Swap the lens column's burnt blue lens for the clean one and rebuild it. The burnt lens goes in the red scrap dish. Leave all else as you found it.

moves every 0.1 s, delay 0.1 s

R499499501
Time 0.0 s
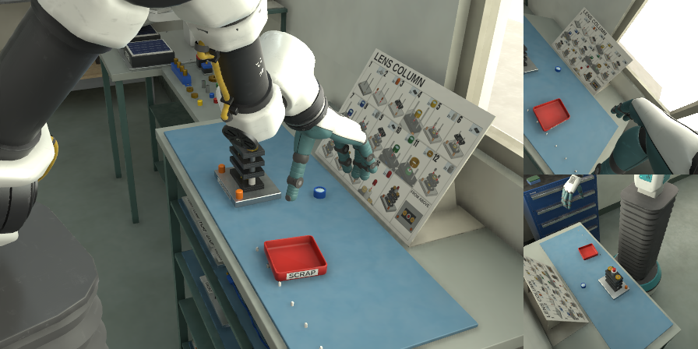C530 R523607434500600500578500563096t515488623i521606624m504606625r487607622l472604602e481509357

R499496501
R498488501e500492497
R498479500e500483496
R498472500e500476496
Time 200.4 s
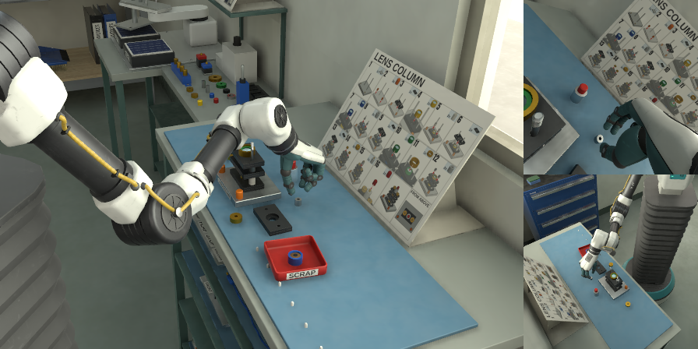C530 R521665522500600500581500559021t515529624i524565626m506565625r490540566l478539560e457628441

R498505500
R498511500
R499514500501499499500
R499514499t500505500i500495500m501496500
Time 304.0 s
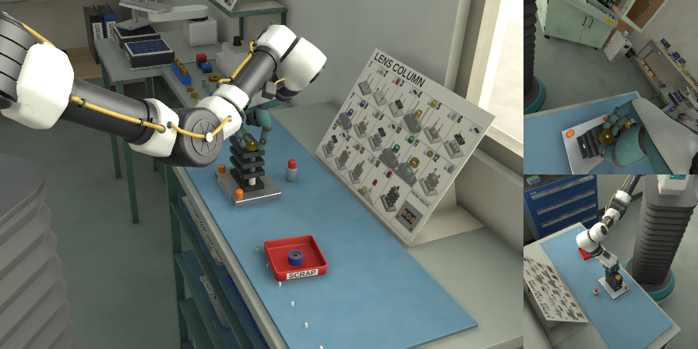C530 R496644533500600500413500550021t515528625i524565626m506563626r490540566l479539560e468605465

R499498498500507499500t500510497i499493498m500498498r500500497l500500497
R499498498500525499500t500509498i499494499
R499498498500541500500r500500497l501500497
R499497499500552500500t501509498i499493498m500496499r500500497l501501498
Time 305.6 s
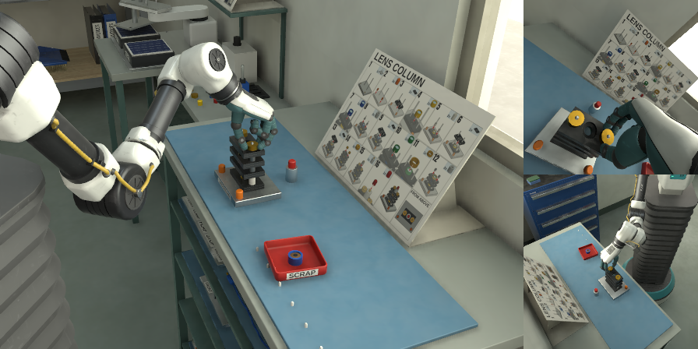C530 R496644533499600500597501524019t514528624i524563626m506562625r490542557l478542551e436627462

R499497501500562499500
R499497500500547499500
R499497500499524499500
hold
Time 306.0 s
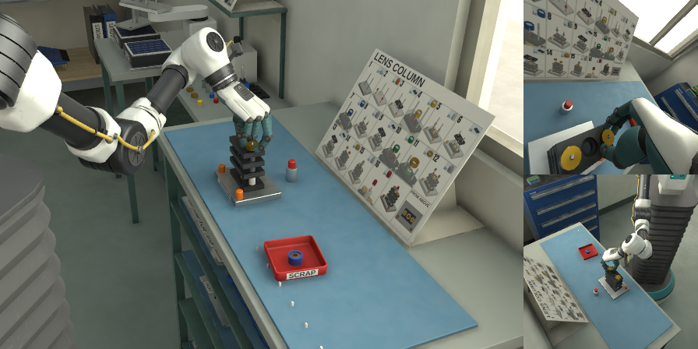C530 R496644533500600500585500448019t514529624i524563626m506563625r490542556l478542551e436615477

hold
Rt505511497i499494498r500501499
R499497500501496500500t502505499i499497499m500498499
R499497500501490500500t500499500i500501500m500501500r500499500
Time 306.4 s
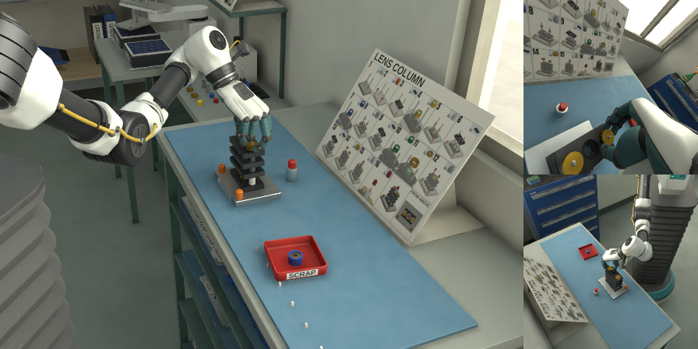C530 R496644533500600499582500443019t514528624i524563626m506563625r490542556l478542551e437613479

R499497500501475500500t500498500i500502500m500502500r500499500
R499497500500460500500t500496500i500504500m500504500
R498498499500448500500t501494500i500509500m500507500r500499502l500499501
R498499499500442499500i500507500m500507500r500499506l501497503
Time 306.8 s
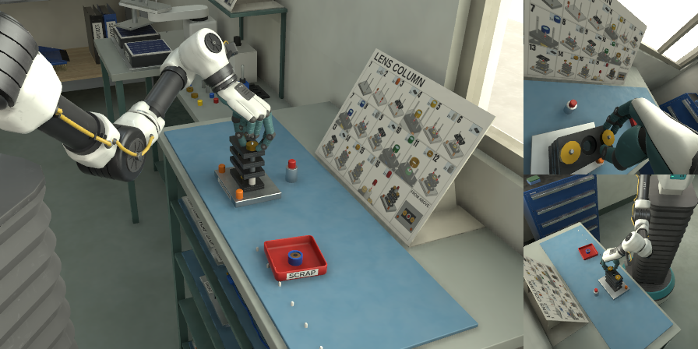C530 R496644533499600500596501471025t513526624i524565626m506566625r490542556l478542551e435620473

R499499499500440499500t501498500i500504499m500504500r500499506l500498505
R499498499500439500500r500499503l500499503
R499498499501440500500t501501500i500499500r500500502l500500502
R499498499501441500500r500500502l501500502
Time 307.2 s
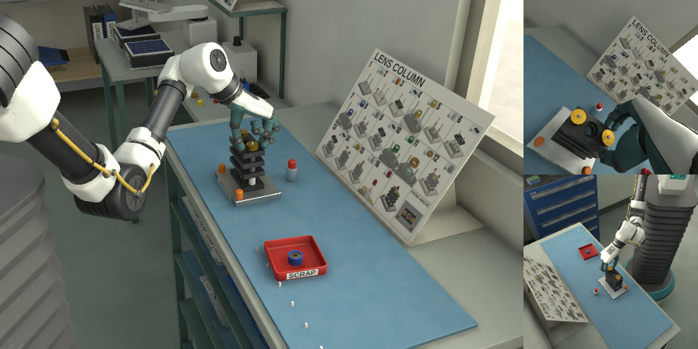C530 R496644533500600499587500549035t514522624i524571625m506572625r490540562l478539556e439629458

R498499499500442501500r500500502
R498498500500442501500r500500502l500500502
R498498500500442501500r500500502l500500502
R499498500501442501500t500502500i500496500m500498500r500500502l500500502
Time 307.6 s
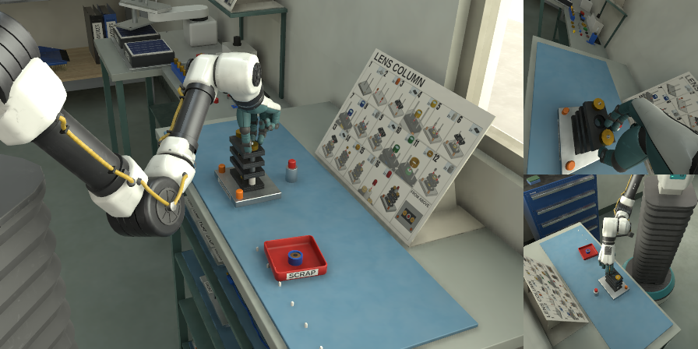C530 R496644533501600499524501597034t515522624i524571626m506572625r490540564l479539558e456627445

R499498499500442502500t500505500i500494500m500496500
R499498499500442502500i500494500m500496500
R499497499500444501500t500504500i500494500m500496500
R499498500500446501500t500504500i500493499m500496500
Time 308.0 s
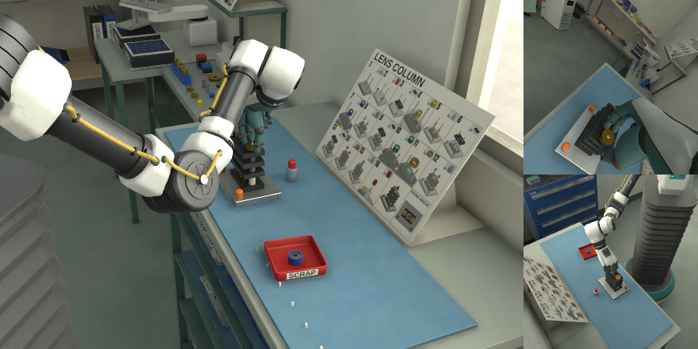C530 R496644533501600499448501586026t515526624i524566626m506568625r490540566l479539559e468616450

R498497499500458501500t500504500i499498499m500496500
R498497499500474501500t500499500m500495500
Rm500495500
R499497498500502500500t499502500m500501500
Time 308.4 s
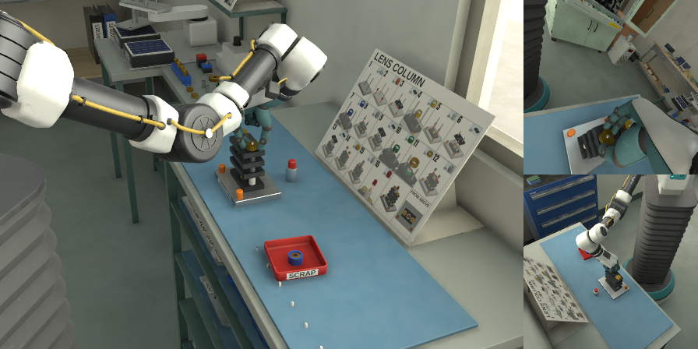C530 R496644533500600500410500543022t516527625i524565626m506564625r490540566l479539559e468604466

R499498498500518499500t500508498i500497499m500500499r500500499
R499498498500535499500t500511497i500495499m500498498r500500497l500500497
R498498499500548500500i499494499m500495498l501500497
R498498499500555500500t502510498i499493498m500494498r500500497
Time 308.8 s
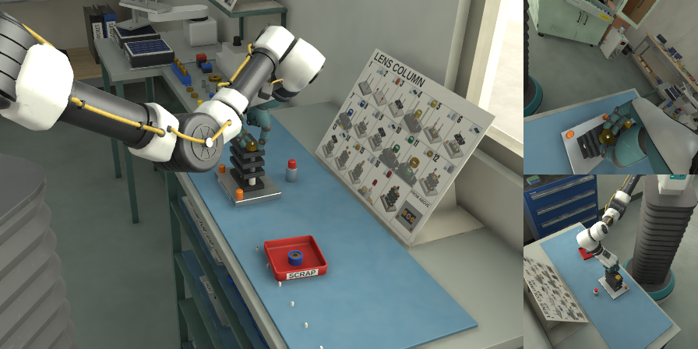C530 R496644533500600500421501561020t514529624i524564625m506564625r490540565l479539559e469609460

R498498500500557500500t504510498r500500497l501501497
R498498500501558500500
R498498500501557500500r500500497
R499498500501558500500t505511497r500500497l500500498
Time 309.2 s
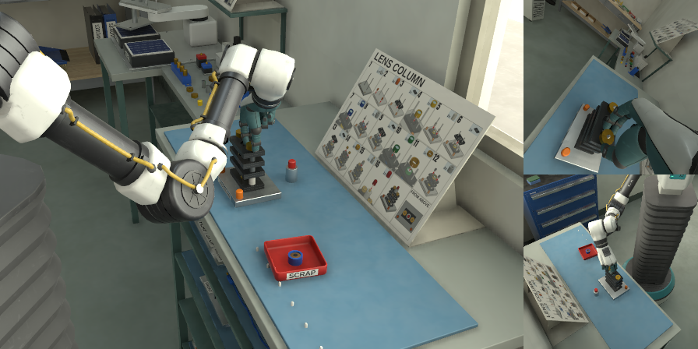C530 R496644533500600499484501599019t513529624i525563625m506564625r491540561l479540555e465621445

R499498500500558500500
R498498500499559500500t507512497r499501497l500500498
R497498500499559500500
R497498501499559499500t510512497i498493498l500501499
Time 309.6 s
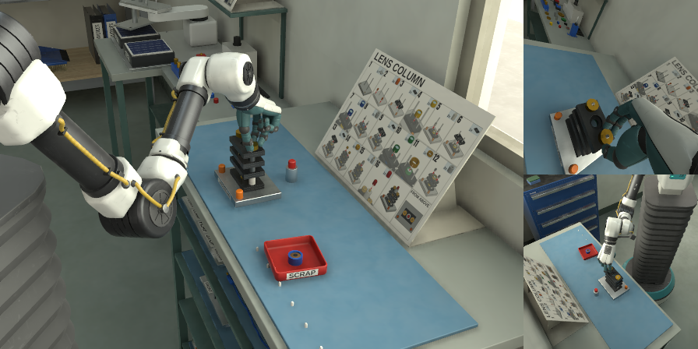C530 R496644533499600501560500580018t511529624i525563625m506562625r490540558l479540553e448629449

R497498501499560499500
R498499501499561500500r500502499l500501499
R498499502499561500500
R499499501498561500500
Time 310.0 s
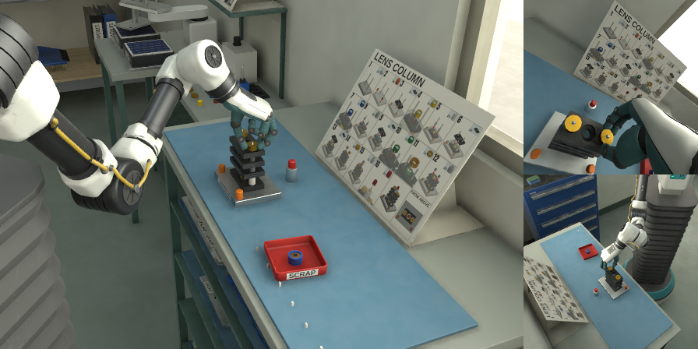C530 R496644533500600502599500510019t514529624i524563625m506563625r490541557l478541552e435626464

R498498500499555500500t506509498i499496499m500497499
R498498499499534500500t499502500i500499500m500499500r500499500
Rt496498500i500503500m500500499
R497498497t497495500i500506500m500502499
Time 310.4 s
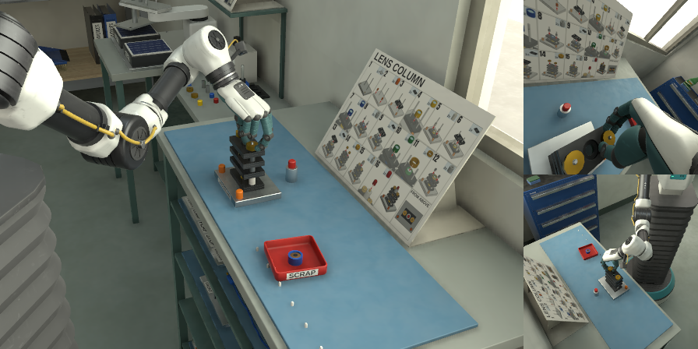C530 R496644534501600500583500444019t517529624i524561625m507565626r490543556l478541551e436614479

Rt498493499i500508500m500505499r500500501l500499501
Ri500507500m500506500r500498503l501498503
Rt501498500m500504501r500499506l501498505
Rr500499504
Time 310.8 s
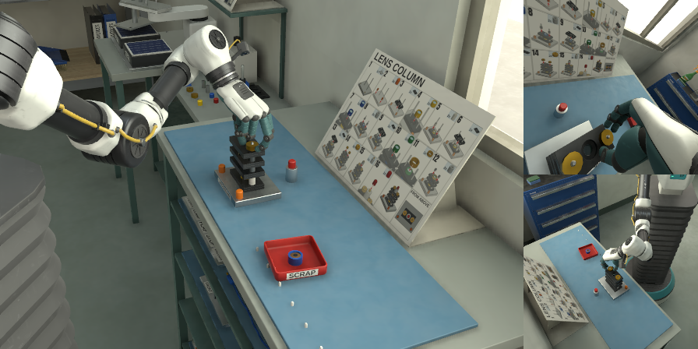C530 R496644533500600500582500443030t514523624i524568625m507568625r490542557l478541551e436614479

Ri500500501r500500503
Rr500500502l500500502
Rr500500502
Rr500500502l500500502
Rr500500502l500500502
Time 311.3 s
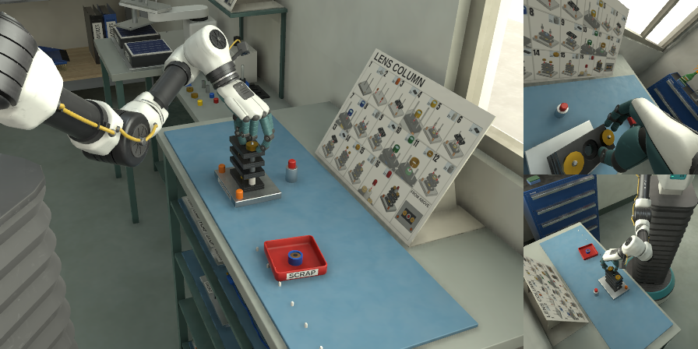C530 R496644533500600500582500443034t515522624i524571626m507571626r490540563l479539557e436613479

Rr500500502
R499494499r500500502
R499487499t500499500i500502500m500501500
R503484502500496500500
R509486506500490500500
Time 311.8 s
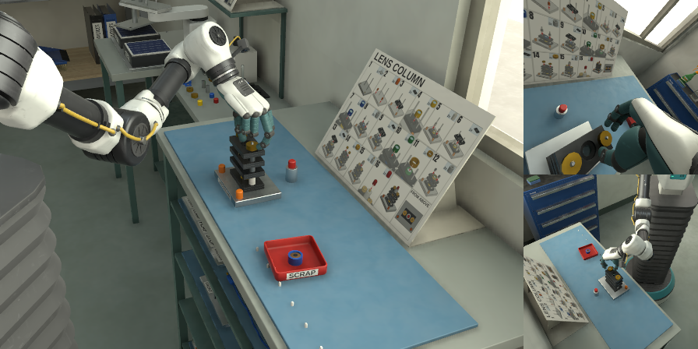C530 R496642533500600500582500443034t515522624i524571626m507571626r490540566l478539559e437613479

R515490510500485500500
R518495513500482500500
R519499514500480499500
R520502514500480499500
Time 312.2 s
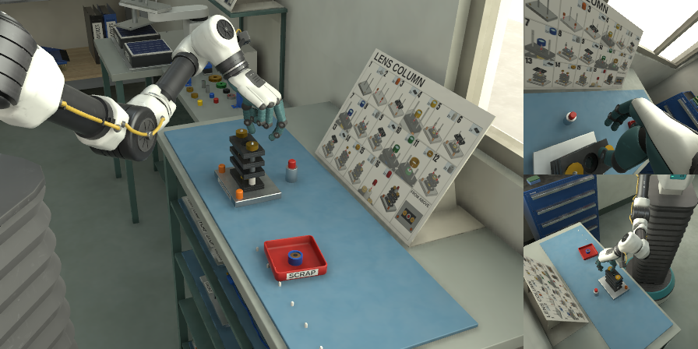C530 R502639538500600500592500462036t515522624i524573626m507572626r490540566l478539559e440611480

R520505514501480500500
R519507513501480500500
R518509512501480500500
R516512512501480499500
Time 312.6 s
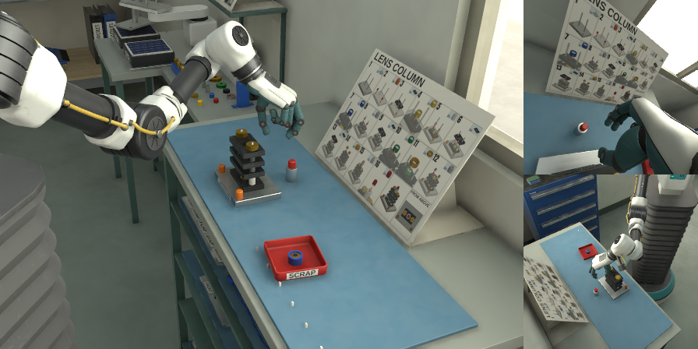C530 R511642543500600500599500489036t515522624i524573626m507572626r490540566l478539559e444610479

R515515511501480499500
R512518509500480499500
R509520506500481500500
R507522504501481500500
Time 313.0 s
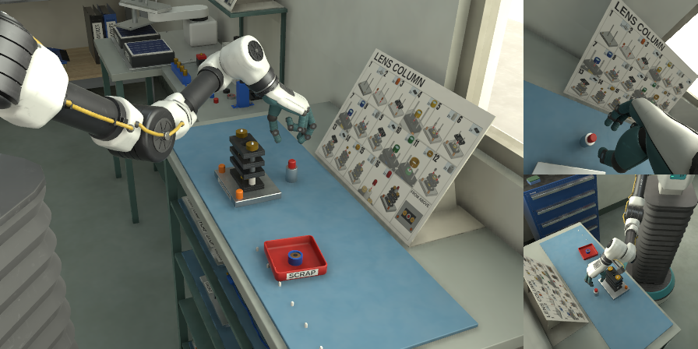C530 R517648548500600499599500516036t515522624i524573626m507572626r490540566l478539559e448610477

R504521502501483500500
R501518501501487500500
R499510500500493500500
R498504499500497500500
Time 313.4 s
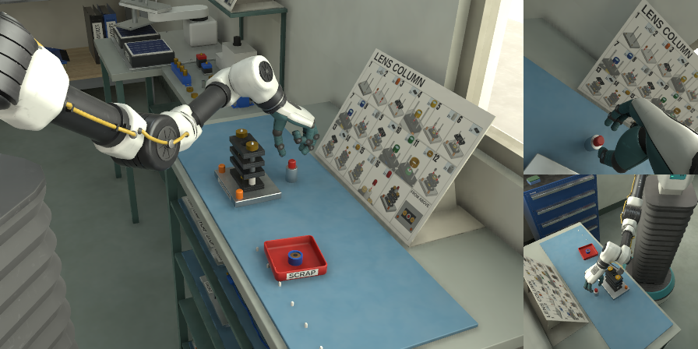C530 R519657549500600500593500536036t515522624i524573626m507572626r490540566l478539559e450612473

hold
hold
hold
R499503499
R498508499
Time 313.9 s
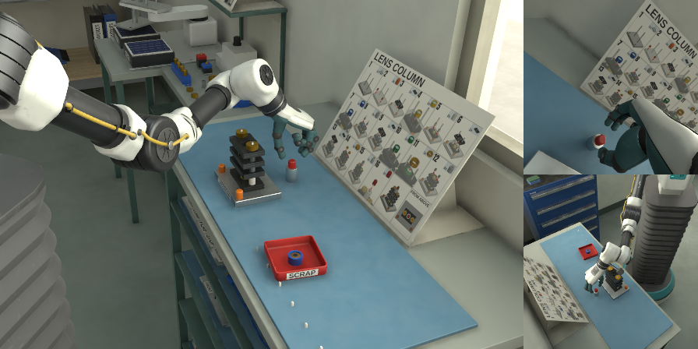C530 R519658549500600500593500538036t515522624i524573626m507572626r490540566l478539559e450613473

R498513499
R498515499
R499516499
R498515499t500505500i500493499m500494499
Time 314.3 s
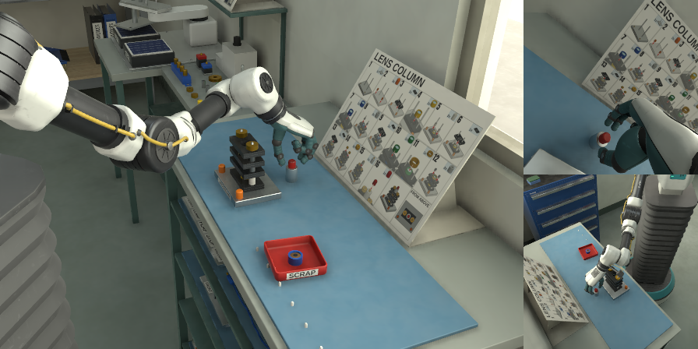C530 R519663549500600500593500538036t515522624i524573626m507572626r490540566l478539559e449613473

R498511500
R499506500i500494500m500495500
Rt500504500i500496500m500496500
Ri500496500m500496500
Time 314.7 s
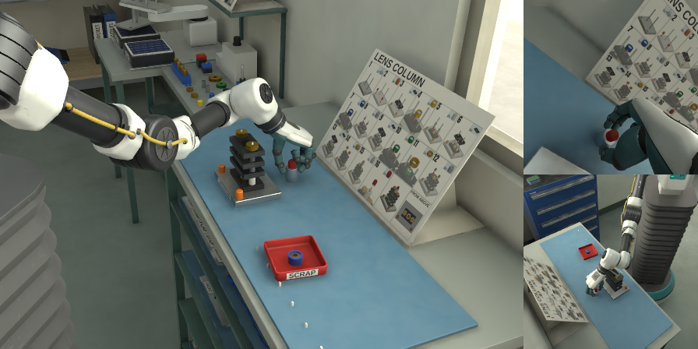C530 R518668549500600500593500538026t515526624i524566625m507567625r490540566l478539559e449613474

Rt500499500i500495500m500495500
Rt500502500i499499500m499499500
Rt501509498i499498499m499498499r500500499l501500499
Rt502516496i499497498m499496498r500500497l501500497
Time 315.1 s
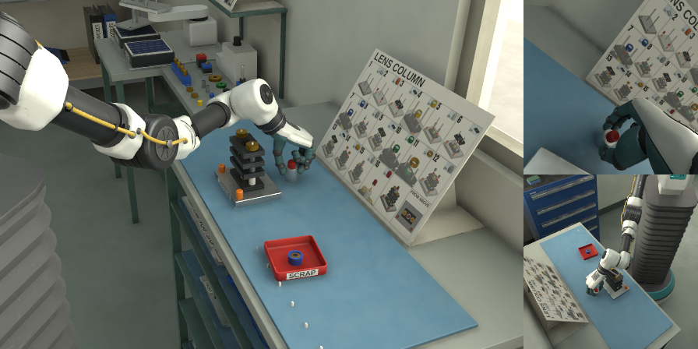C530 R519668549500600500593500538023t515525625i524563626m507564626r490540566l478539559e449613474

Rt501516496i499494498m500494497
R498495499i499492498m500493497r500500497
R498491499m500492497r500500497l501501498
R498482499l501501498
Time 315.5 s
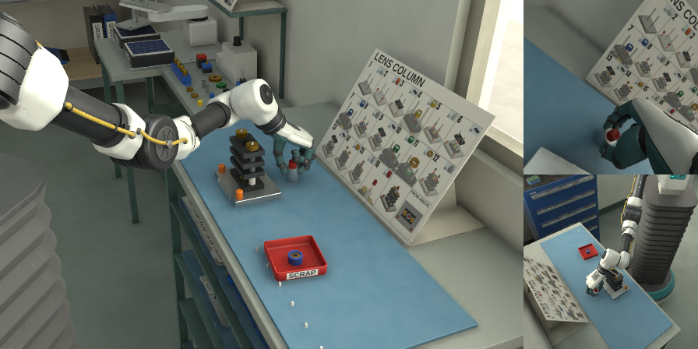C530 R519668549500600500593500537021t515529624i524564625m506565625r490540563l479539556e449613473

R498471499r500500497l500501498
R495459498
R490450497r500500497l500500498
R484447494
